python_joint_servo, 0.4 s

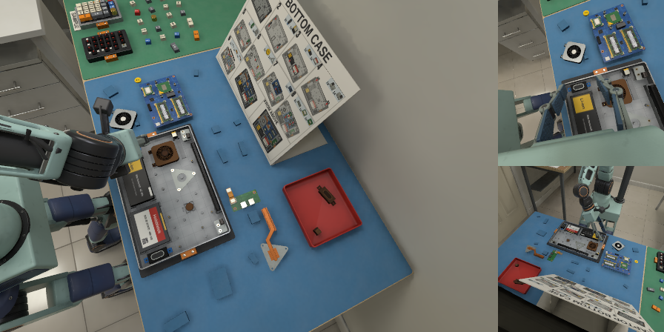R joints 10 5 -3 136 42 53 52, 345 81 62, 4 54 -84, 100 -8 -1, 70. Torso joints 229. Camera 451 -280 632, 24 30 -92, 89 -45 8
arm.servo_j([0.172, 0.092, -0.052, 2.371, 0.732, 0.925, 0.906])
arm.gripper.move(0.070)
torso.move(0.229)

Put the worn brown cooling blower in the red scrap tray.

arm.servo_j([0.203, 0.261, -0.076, 2.158, 0.709, 0.977, 0.891])
